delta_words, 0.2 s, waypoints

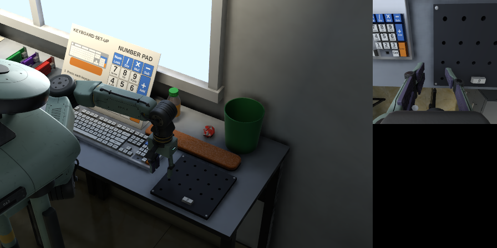R -69 1307 1287, -3 100 2, 86 4 -52, 47. Base. Camera 2169, 1 65 76, 100 -1 0

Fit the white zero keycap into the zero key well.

R right 35 up 2 near 42 tipnear 1 tipright 1
